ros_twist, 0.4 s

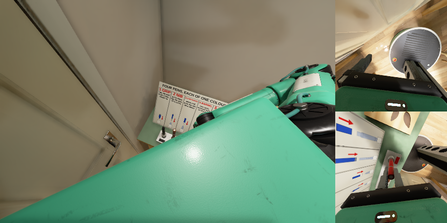R 249 -271 967, 0 0 -100, -95 32 0, 17. L 130 289 706, 0 0 -100, 0 -100 0, 110. Base. Head -26 60. Camera 111 -30 1674, 45 -22 -87, -43 -90 0

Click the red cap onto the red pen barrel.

right_twist: {linear: {x: 0.001, y: -0.001, z: 0.023}, angular: {x: -0.01, y: -0.01, z: 0.00}}
right_gripper: {position: 0.038}
left_twist: {linear: {x: 0.001, y: 0.000, z: 0.000}, angular: {x: 0.00, y: 0.00, z: 0.00}}
left_gripper: {position: 0.110}
cmd_vel: {linear: {x: 0.000, y: 0.000}, angular: {z: 0.000}}
head: {pan: 0.00, tilt: 0.00}
